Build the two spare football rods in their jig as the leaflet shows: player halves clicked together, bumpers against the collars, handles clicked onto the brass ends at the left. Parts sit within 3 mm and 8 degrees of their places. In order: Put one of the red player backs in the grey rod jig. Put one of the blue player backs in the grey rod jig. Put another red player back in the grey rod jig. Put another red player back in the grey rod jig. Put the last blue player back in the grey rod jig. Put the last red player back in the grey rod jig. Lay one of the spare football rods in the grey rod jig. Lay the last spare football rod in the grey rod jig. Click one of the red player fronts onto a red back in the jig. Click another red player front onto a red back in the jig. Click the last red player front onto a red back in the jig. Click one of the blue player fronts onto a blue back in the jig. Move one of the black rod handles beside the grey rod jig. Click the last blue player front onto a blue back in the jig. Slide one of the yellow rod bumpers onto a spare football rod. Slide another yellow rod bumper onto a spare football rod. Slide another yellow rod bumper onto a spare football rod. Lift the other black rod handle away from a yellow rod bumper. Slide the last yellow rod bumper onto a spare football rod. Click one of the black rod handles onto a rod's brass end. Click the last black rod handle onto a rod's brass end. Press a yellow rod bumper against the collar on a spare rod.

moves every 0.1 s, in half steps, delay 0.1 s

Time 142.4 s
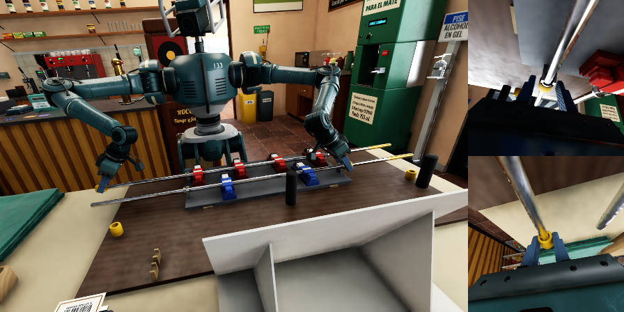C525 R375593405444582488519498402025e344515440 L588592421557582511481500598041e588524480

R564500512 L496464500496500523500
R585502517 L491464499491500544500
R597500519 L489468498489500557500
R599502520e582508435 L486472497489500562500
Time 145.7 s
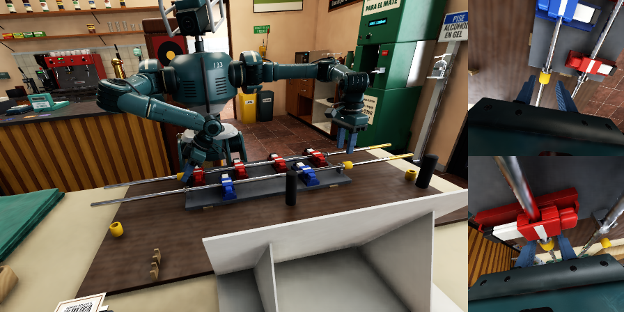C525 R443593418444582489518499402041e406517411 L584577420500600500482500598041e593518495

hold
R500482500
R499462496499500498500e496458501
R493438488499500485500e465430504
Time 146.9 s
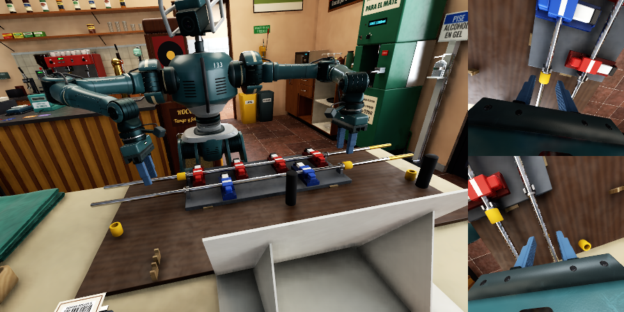C525 R423578385528596491503490401041e349514435 L584577420500600500482500598041e593519495

R441494398504508426500
R441504405505508434500
R444514412506506442500
R465536441504502454500
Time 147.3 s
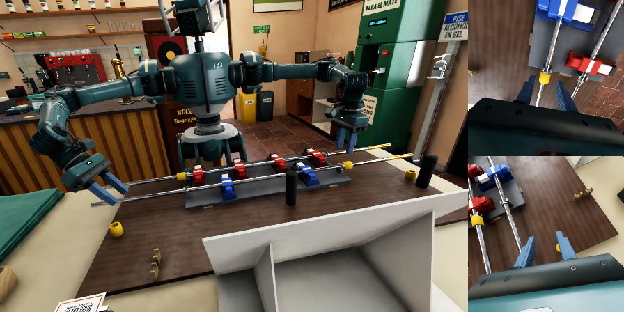C525 R410579365570571493494496400041e346524438 L584577420500600500482500598041e593519495

R488558473503502463500
R500558494502502478500
R503542501
R503522501499500498500
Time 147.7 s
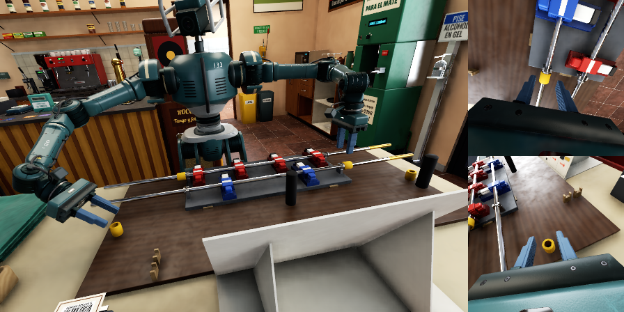C525 R408590361581558493492499400041e351534435 L584577420500600500482500598041e593519495

hold
hold
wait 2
R500510500
R500522500
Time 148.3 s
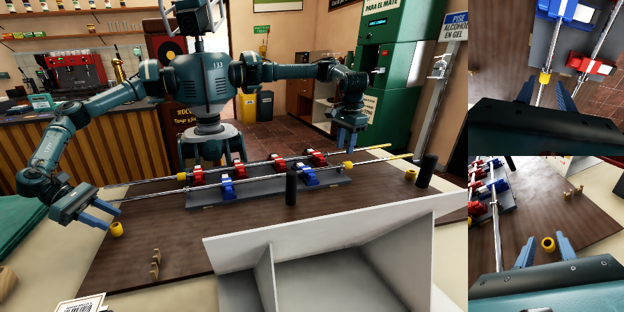C525 R408591361582557493492499400041e351535435 L584577420500600500482500598041e593519495

R503530501
R502530499
R500524500
R500518500
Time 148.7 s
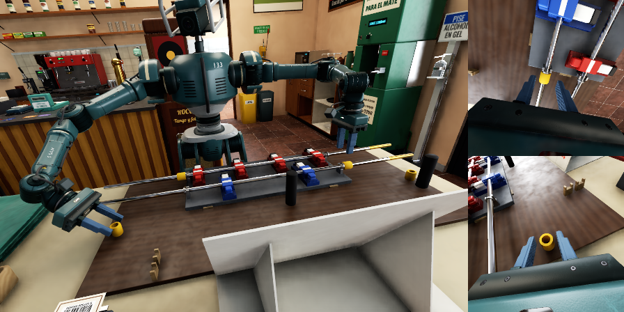C525 R409597361582557493492499400041e353538434 L584577420500600500482500598041e593519495

hold
hold
hold
R498500501501500502460
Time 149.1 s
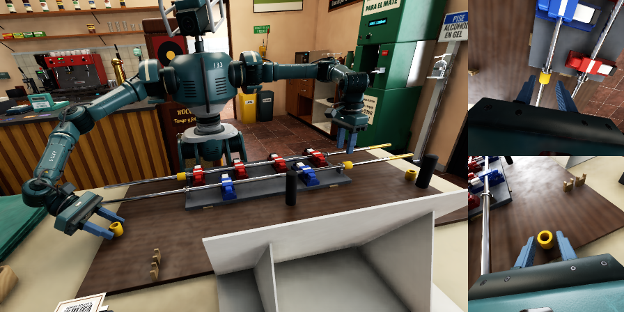C525 R409598361582557493492499400041e354538434 L584577420500600500482500598041e593519495

hold
R500500500
hold
hold
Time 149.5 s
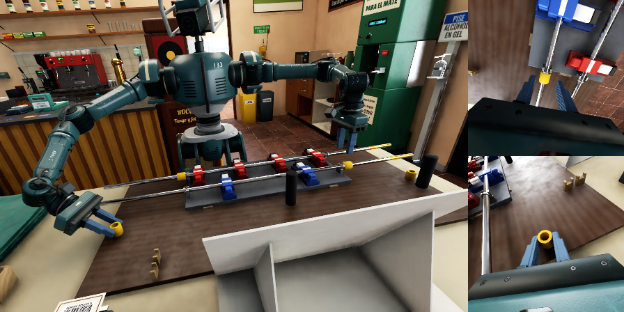C525 R408598361581558493492499400026e354538434 L584577420500600500482500598041e593519495

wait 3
R500482500
R498462501499500503500
R488444507496498523500
R473440514493496545500
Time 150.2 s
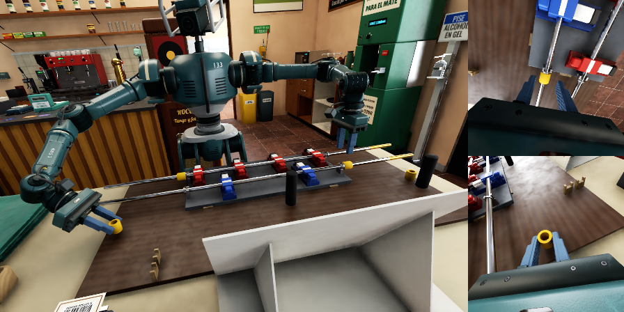C525 R408593362579560493492498400026e350533436 L584577420500600500482500598041e593519495

R459450522492496565500
R447474530493494573500e480430510
R441490531495492577500
R437498532495492579500
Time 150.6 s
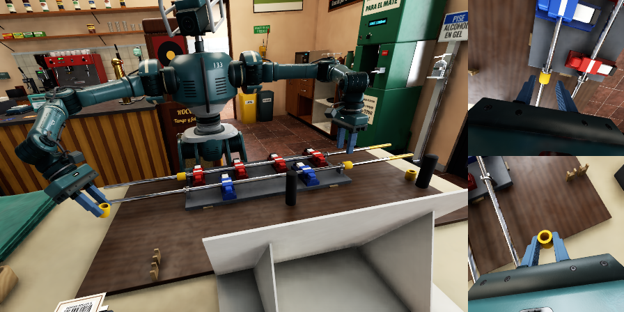C525 R399584367543590491499490400026e345518439 L584577420500600500482500598041e593518495

R435500531496490581500
R433500532498490580500
R432502534500492579500
R434502535501492577500
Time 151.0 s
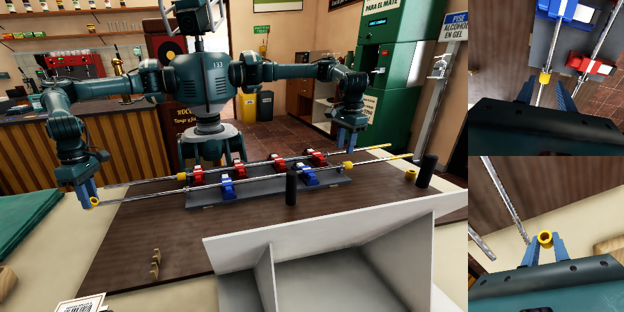C525 R385584373486598489511490401026e347513437 L584577420500600500482500598041e593518495

R440506533503494570500e528490472
R452514526504496556500
R473522514502496533500
R489526506
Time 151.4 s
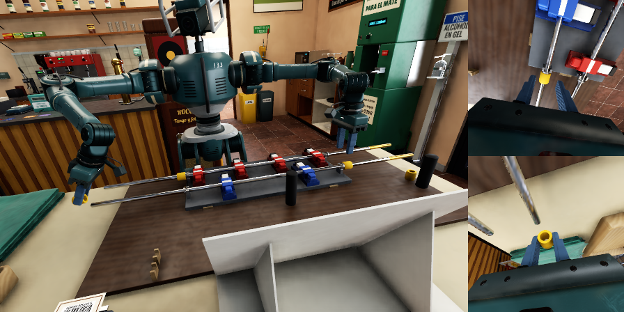C525 R373585379445582488518498402026e352512432 L584577420500600500482500598041e593519495

R497518503
hold
hold
hold
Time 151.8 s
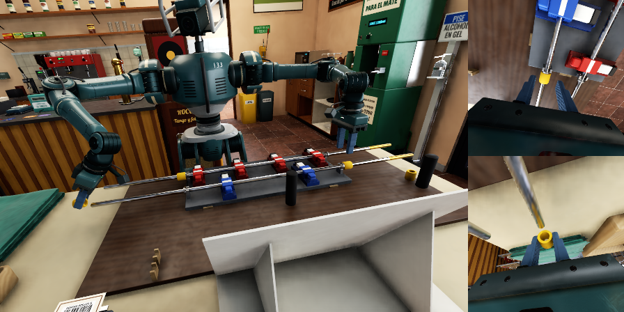C525 R373588380443581488519498402025e352513431 L584577420500600500482500598041e593519495

hold
R503508501
R503516503
R503520501
R503516501
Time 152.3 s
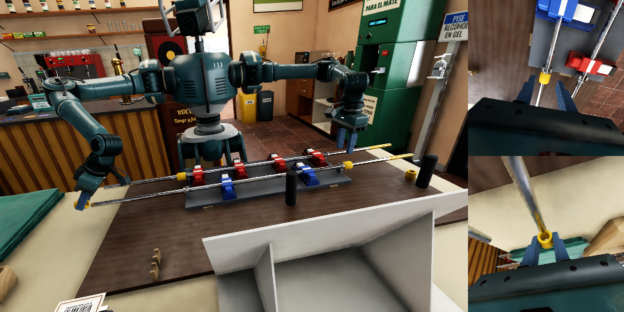C525 R373591380443581488519498402025e353514431 L584577420500600500482500598041e593519495

R505510502
R509504501
R511500502
R511498502503502501500
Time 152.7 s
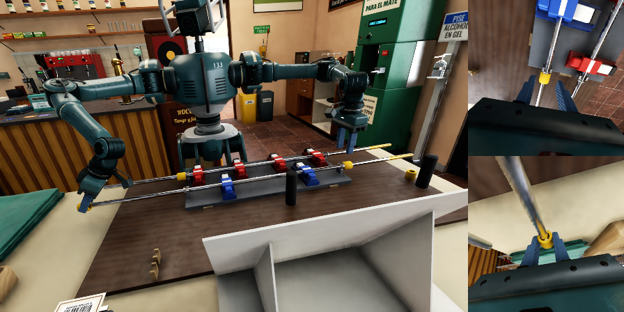C525 R375593381443581488519498402025e354515430 L584577420500600500482500598041e593519495

R514500503
R513500501500500500500
R507500502
hold
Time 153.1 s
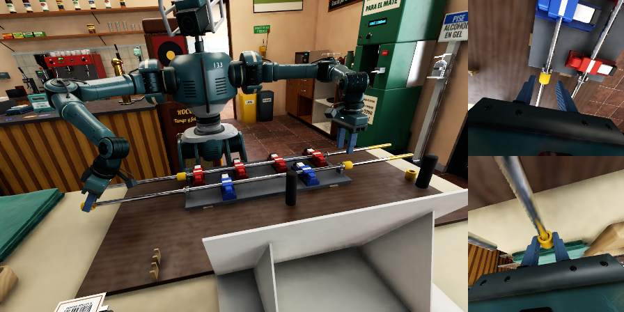C525 R377592381442581489518499402025e355515429 L584577420500600500482500598041e593519495

hold
R517500504
R535500508
R564500512
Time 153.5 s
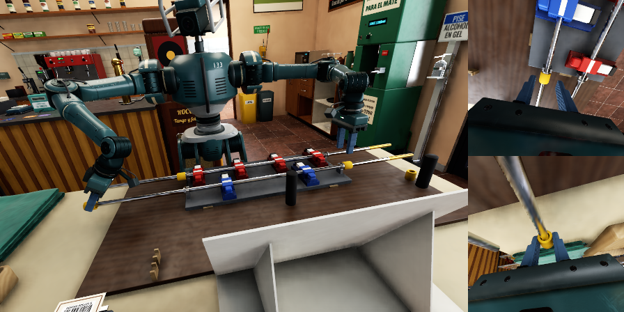C525 R381592382443581488518499402025e357515427 L584577420500600500482500598041e593519495

R585500515
R599500519
R601500520e571504461
R599502519
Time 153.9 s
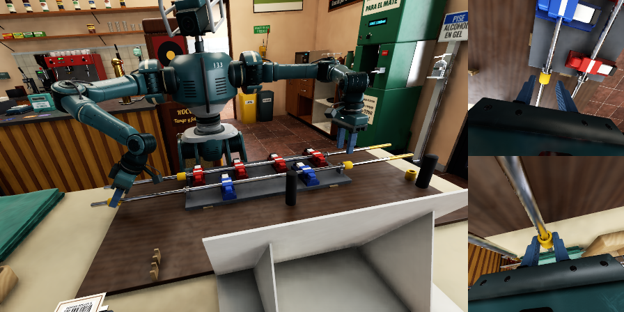C525 R401592386443581488518499402026e370517419 L584577420500600500482500598041e593519495

R598502517
R601500518
R601500520
R597502519
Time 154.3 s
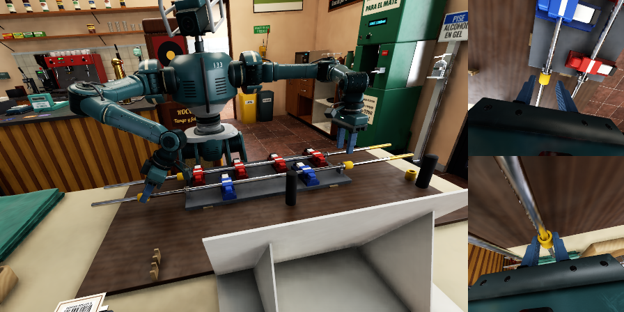C525 R423593389443581489518499402025e387519413 L584577420500600500482500598041e593519495

R594502518
R580502515e578492492
R564502512e563484496
R546500508e544492498 Le499500498
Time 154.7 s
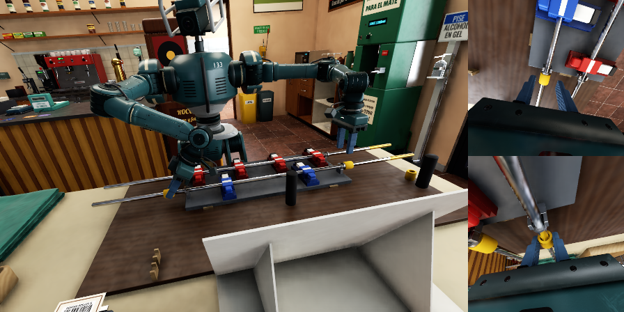C525 R440593393442581488518499402025e404519411 L584577420501600500482500598041e593519495

R528500507
R518502504
R511502502
R512502504
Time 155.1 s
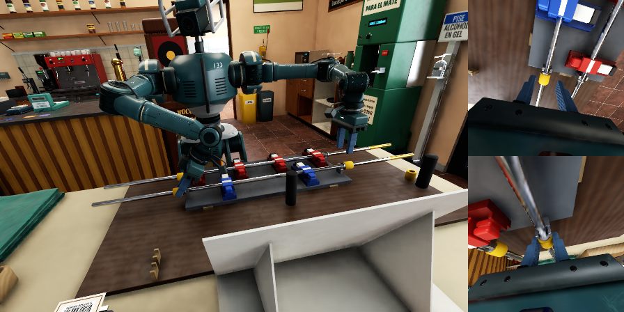C525 R445593394442581488518499402025e408519412 L584577420500600500482500598041e593518495

R512500504
R510500503
hold
hold
R507502502501498497516
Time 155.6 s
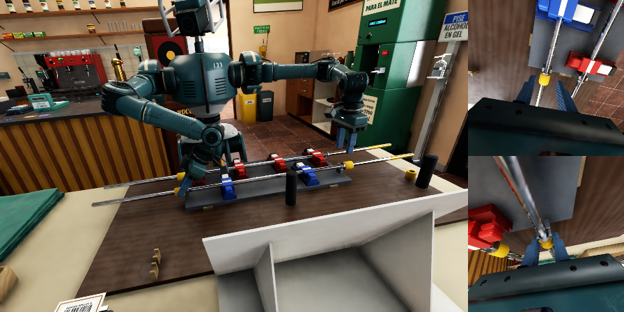C525 R445593394442581489518499402025e409520412 L584577420500600500482500598041e593518495

hold
hold
hold
hold
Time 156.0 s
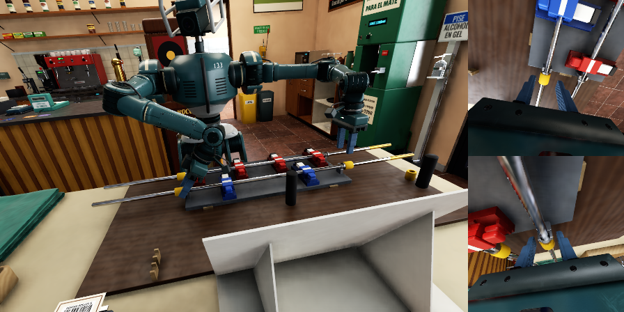C525 R447593394443581488518499402041e409520412 L584577420500600500482500598041e593518495

hold
hold
R500482500
R496460500e494462500 Le500498500
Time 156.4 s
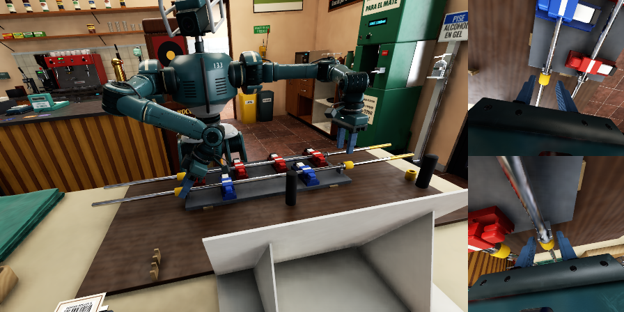C525 R446593394443581489518499402041e409519412 L584577420500600500482500598041e593518495

R479438501497506493500e466438500
R457428505494512485500e427434504
R421444510493520477500 L500500500
R392474513495524470500
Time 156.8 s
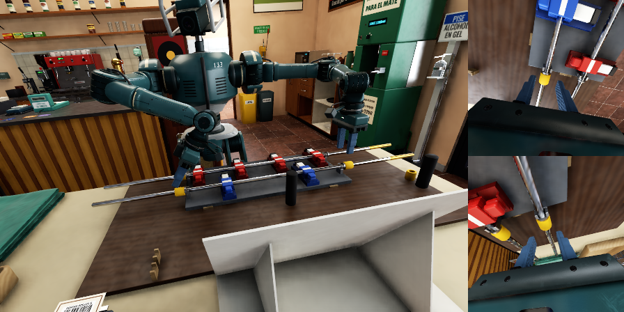C525 R440579395449585489513495401041e394507413 L584577420500600500482500598041e593518495

R377490514496528465500
R378494516496530465500
R380492517497532465500
R378492516499532464500
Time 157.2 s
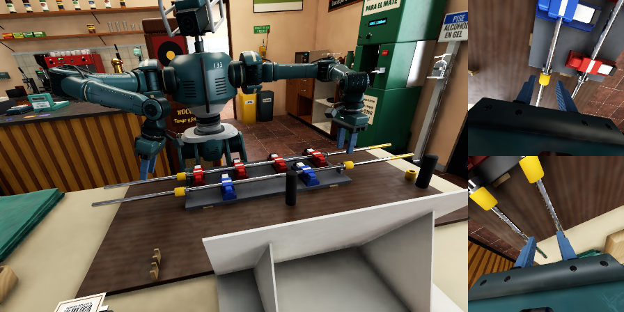C525 R414577398471595494490490401041e357507428 L584577420500600500482500598041e593518495

R377492514500530466500
R381492513501528470500
R395492511502522478500
R414494511503516486500
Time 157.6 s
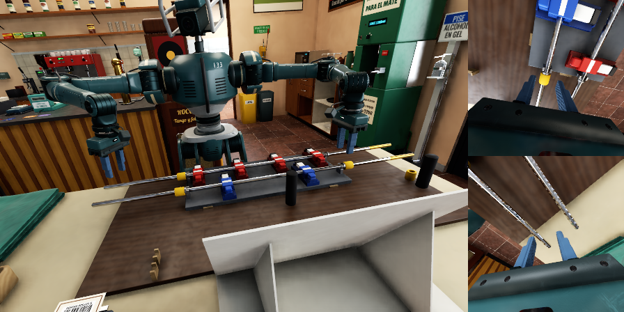C525 R388575401494600497467496406041e334513455 L584577420500600500482500598041e593518495

R441496507502508493500
R463496503
R483498500
hold
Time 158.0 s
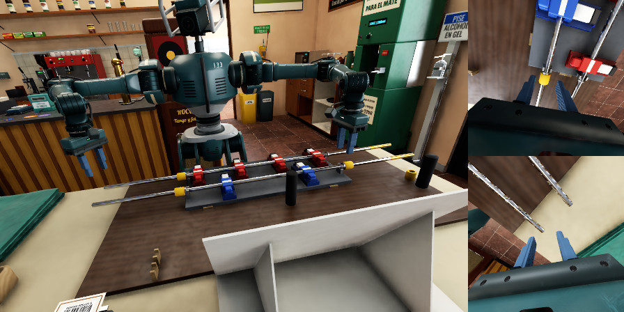C525 R376574402499600498462498407041e331515463 L584577420500600500482500598041e593518495

hold
hold
B500502500
B500506500
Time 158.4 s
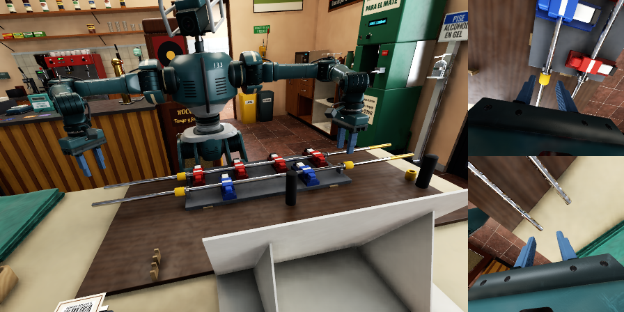C525 R376574402499600499462498407041e331515463 L584577420500600500482500598041e593518495

B500512500
B500518500
B500524500
B500528500
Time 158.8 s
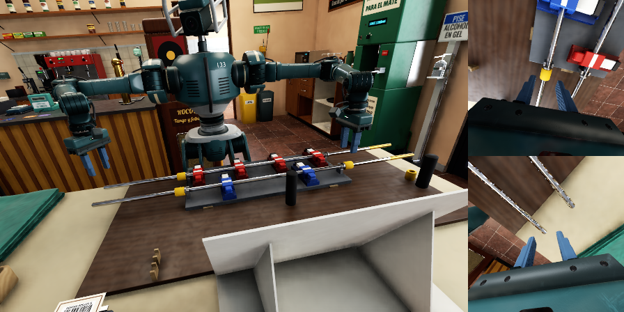C525 R382574403499600499462498407041e338515464 L590577421501600500482500598041e600518496

B500532500
B500534500
B500535500
B500535500
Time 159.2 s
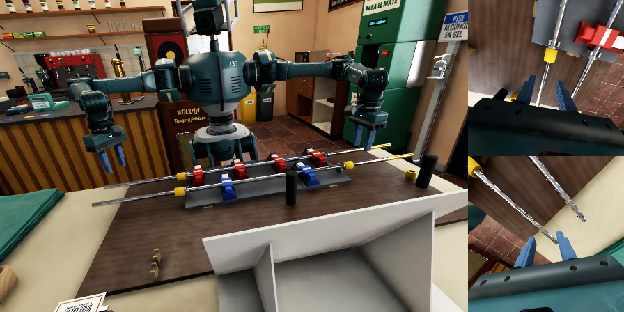C525 R396574406499600499462498407041e352515467 L604577424500600500482500598041e614518499

B500533500
R498500501 B500531500
B500527501
B500522501
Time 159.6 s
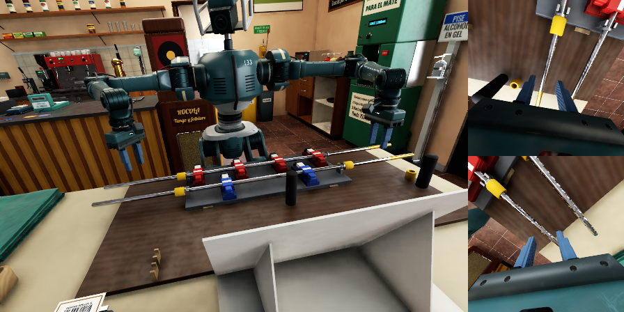C525 R410574409499600499462498407041e366515469 L618577427500600500482500598041e627518502

B500516500
B500510500
hold
hold
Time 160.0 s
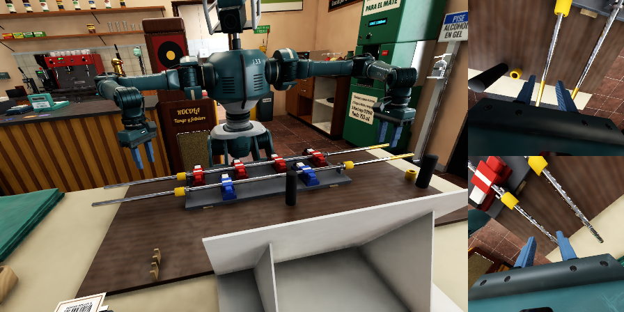C525 R416574410499600499463498407041e371515470 L624577428500600500481500598041e632518503

hold
hold
hold
L501484497500502500509
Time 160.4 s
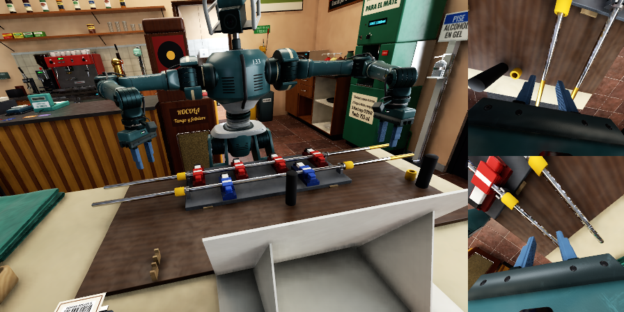C525 R416574410499600499463498407041e370515470 L624577428500600500481500598041e632518503

L504468488500506500500
L522464456500522500500
L539470421500538500500
L545484404500548500500
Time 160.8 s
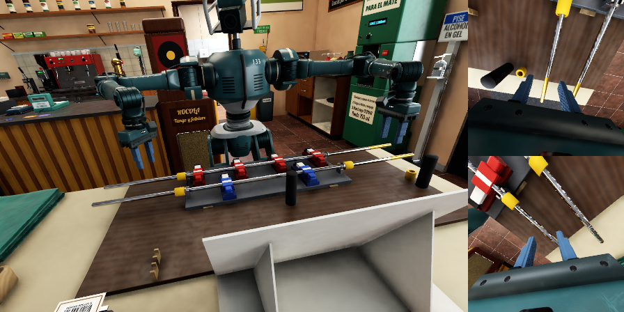C525 R416574410499600499463498407041e370515470 L627571421500600500493500600050e630517494

L546494400500554500500
L543504409500548500500
L536510425499536498500
L521518454499522498500
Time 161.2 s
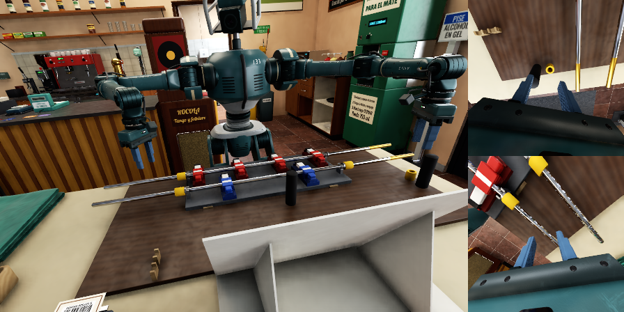C525 R416574410499600499463498407041e370515470 L637570401499600500527500596050e619517472

L507524485
L504520499
hold
hold
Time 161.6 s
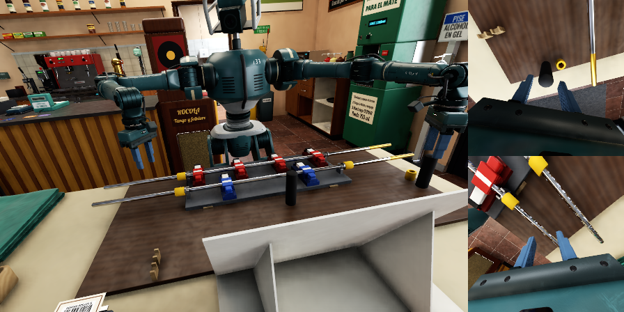C525 R416574410499600499463498407041e370515470 L638574398499600500534500594050e617518470

hold
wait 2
L497498499
hold
hold
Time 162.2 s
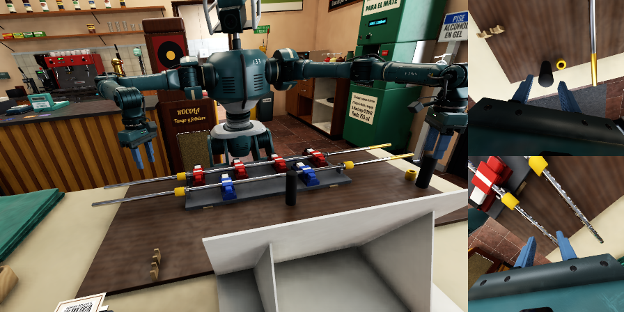C525 R416574410499600499463498407041e370515470 L638574397500600500534500594050e617518470

hold
L500510500
L500520500
L500530500
L500532500
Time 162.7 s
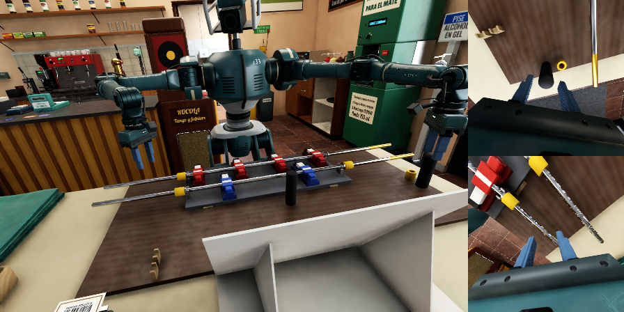C525 R416574410499600499463498407041e370515470 L638576397500600500534500594050e616520470

L500524500
L500514500
L500508500
hold
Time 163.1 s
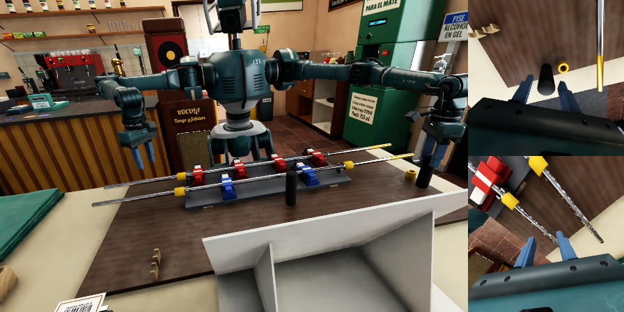C525 R416574410499600499463498407041e370515470 L638581397500600500534500594050e616522469

hold
L500500500499500498460
L500500500499500498460
L500500500500500500460
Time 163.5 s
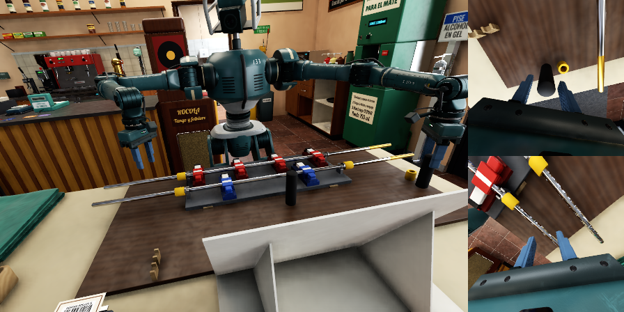C525 R416574410499600499463498407041e370515470 L638581397500600499534500594044e617522470

L500500500500500500461
hold
hold
hold
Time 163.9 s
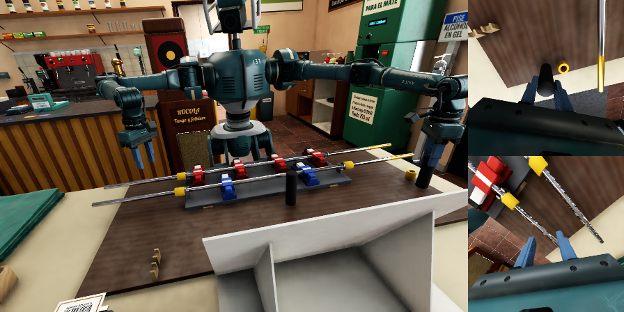C525 R416574410499600499463498407041e370515470 L638581397500600499534500594030e617522470

hold
L497482499
L486466497
L452462490
L413470484
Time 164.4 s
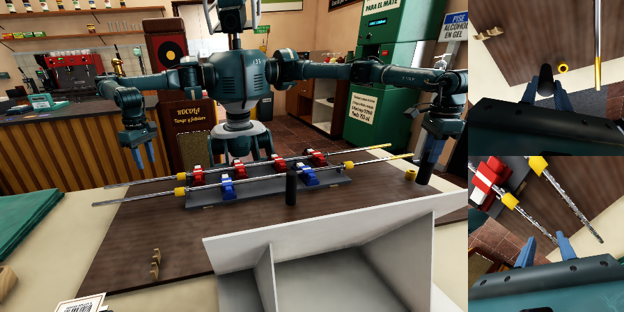C525 R416574410499600499463498407041e370515470 L634576396500600499534501594030e617519470

L387482478
L383496478
L406510482
L434522488
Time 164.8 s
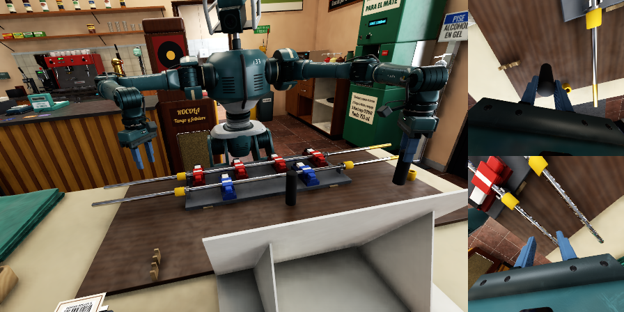C525 R416574410499600499463498407041e370515470 L611574392501600499534500594030e615519468

L466528494e492502490
L489528498e497504497
hold
L500504500
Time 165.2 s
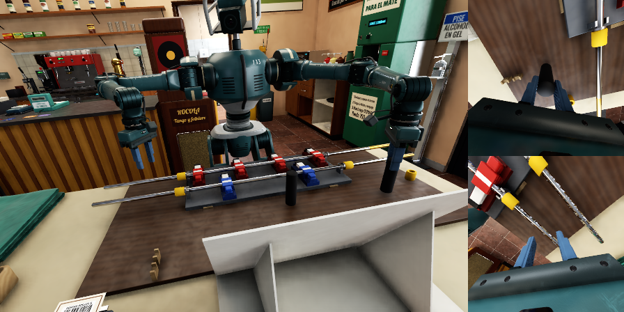C525 R416574410499600499463498407041e370515470 L606580392500600500534500594030e614520466

hold
L500500500
hold
L502504499
L502506499
L502508499
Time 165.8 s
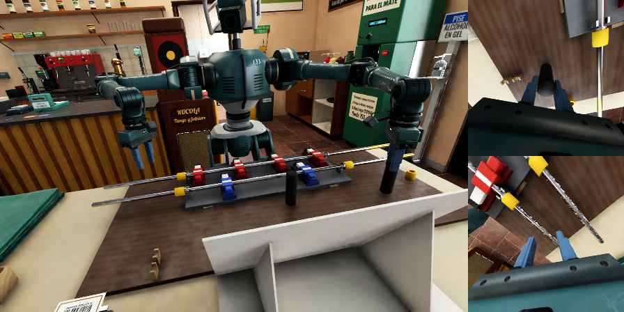C525 R416574410499600499463498407041e370515470 L606580391500600500534500594030e614521466

L500506500
L500504500
hold
hold
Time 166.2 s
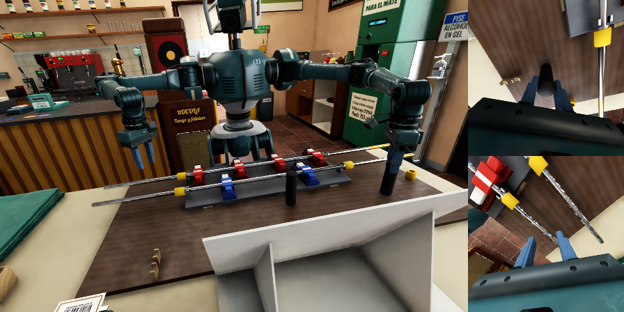C525 R416574410499600499463498407041e370515470 L606581391500600500534500594030e614521466

L500500500500500500520
hold
hold
hold
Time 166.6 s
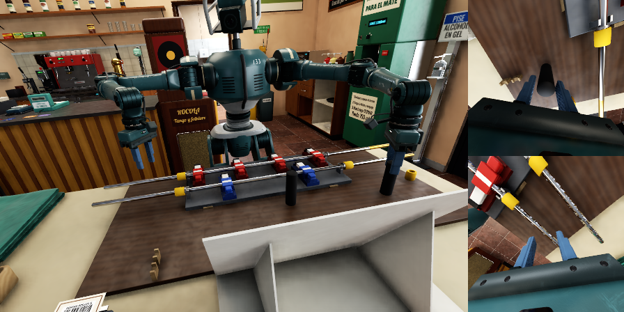C525 R416574410499600499463498407041e370515470 L606581391500600500534500594049e614521466

hold
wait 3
L500484500
L503462501
L508432505499498496500
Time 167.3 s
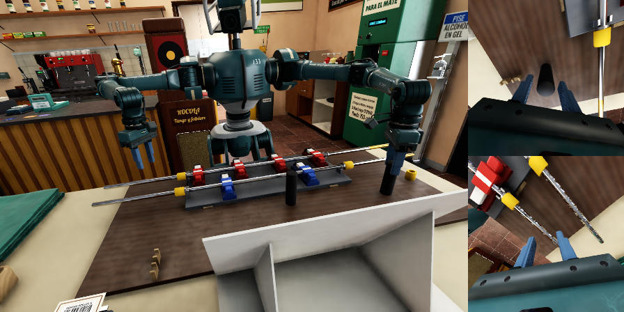C525 R416574410499600499463498407041e370515470 L606579391500600500534500594050e614520467

L520414514499498492491
L559432533496492478500
L598470555494486462500
L614504566491484452500
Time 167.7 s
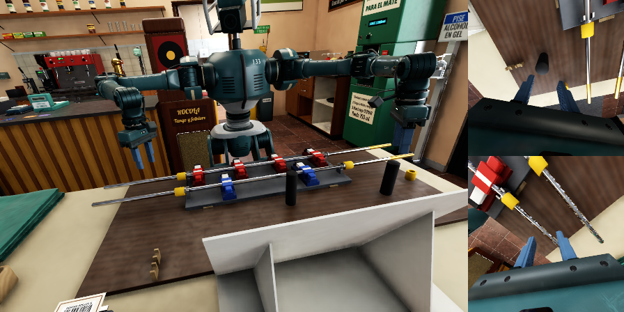C525 R416574410499600499463498407041e370515470 L616565397513599497529499596041e620513475

L610526561487484449500
L580562543488484451500
L548594525488486457500
L521600509491490471500
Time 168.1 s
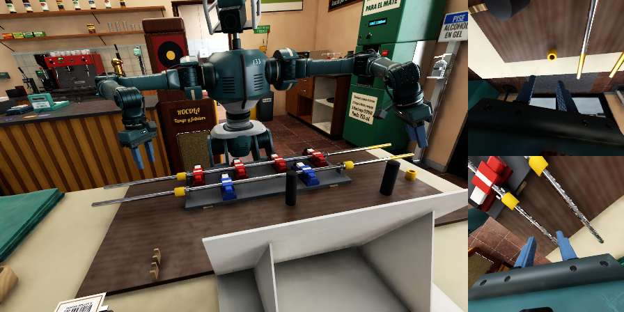C525 R416574410499600499463498407041e370515470 L636574408548588493517499599041e626518485

L507584502496496484500
L500558500
L499534498
L500516500
